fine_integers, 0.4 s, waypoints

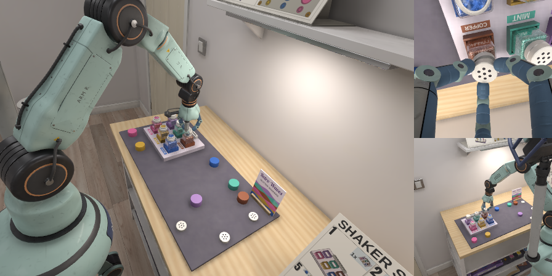R 508 208 118, 12 14 -98, 62 76 19, 29, tips 0 -20 146, 21 12 146, -20 12 146. Base. Camera 89 -485 685, 49 64 -60, 84 -54 10
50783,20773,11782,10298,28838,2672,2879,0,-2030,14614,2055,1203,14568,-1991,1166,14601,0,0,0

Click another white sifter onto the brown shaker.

51132,21185,11272,10442,29426,676,1447,0,-996,14195,745,574,13964,-664,385,13989,63,44,-9
